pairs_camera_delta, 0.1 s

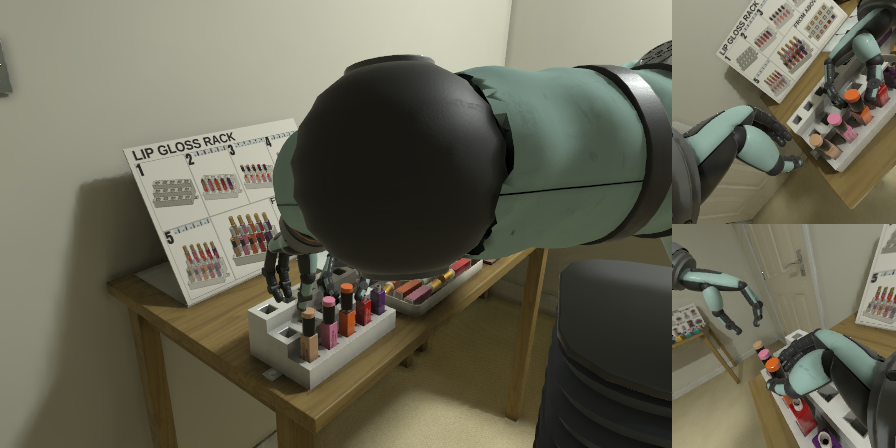R 16 104 737, -2 74 -67, -100 1 3, 21, tips 12 23 105, 18 56 105, 3 56 105. L -56 94 641, 0 93 37, 66 28 -70, 24, tips 13 -21 105, 18 -57 105, 4 -58 106. Base. Camera 466, 0 -93 -37

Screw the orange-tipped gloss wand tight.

R: grip=+7 thumb thumb_x=+0 thumb_y=-4 thumb_z=+0 index index_x=+0 index_y=+3 index_z=+0 middle middle_x=+0 middle_y=+3 middle_z=+0 | L: position x=+0 y=+0 z=+0 rotation rx=+0.0 ry=+0.1 rz=+0.0 grip=-1 thumb thumb_x=+0 thumb_y=+0 thumb_z=+0 index index_x=+0 index_y=+0 index_z=+0 middle middle_x=+0 middle_y=+0 middle_z=+0
